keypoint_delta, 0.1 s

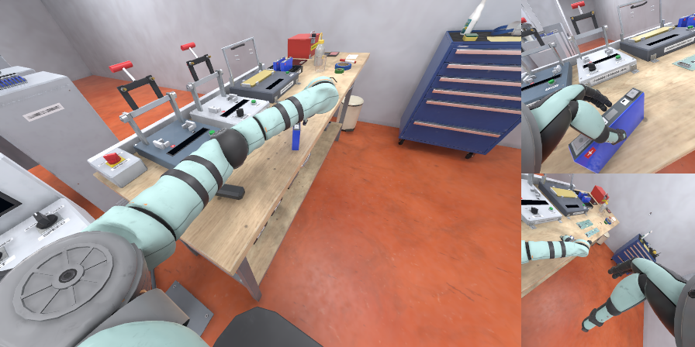R 119 -3 213, 0 100 0, 52 0 85, 81, tips 13 -10 103, 18 89 104, 3 89 105. L 108 345 606, 24 87 43, 87 0 -49, 47, tips 13 -11 105, 18 -70 105, 4 -71 105. Camera 428, -6 71 70, 100 9 0

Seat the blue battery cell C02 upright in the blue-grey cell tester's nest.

R500500500501500500501500500 L500514500491500506511500494t500490499i500507500m500504500
